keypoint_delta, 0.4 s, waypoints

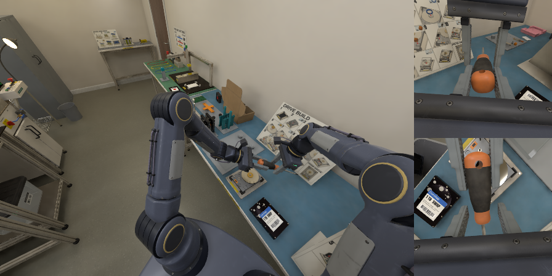R 316 550 352, -25 97 4, 16 0 99, 47. L 266 541 359, 95 26 -16, -17 0 -99, 32. Camera 736, 0 72 70, 100 0 0

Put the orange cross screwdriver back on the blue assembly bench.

R500500500506501529496501470 L500500500502499512498499488
